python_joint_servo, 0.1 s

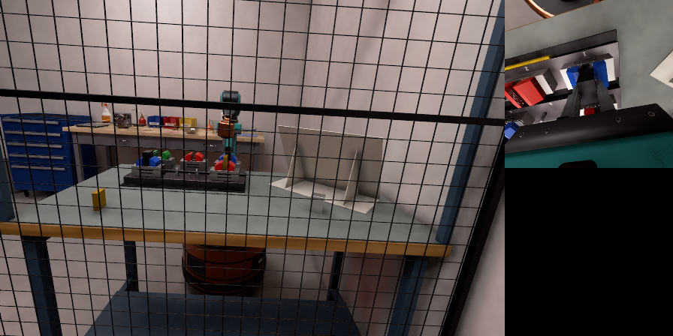R joints 7 -24 115 0 83 4, 432 -48 137, 10 -2 -100, 20 98 0, 28. Base. Camera 1563 -170 346, -95 20 -25, 19 98 6
arm.servo_j([0.125, -0.414, 1.999, -0.005, 1.456, 0.076])
arm.gripper.move(0.028)
base.move(0.000, 0.000, 0.000)

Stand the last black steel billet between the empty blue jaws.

arm.servo_j([0.124, -0.415, 2.007, -0.004, 1.448, 0.076])
arm.gripper.move(0.018)
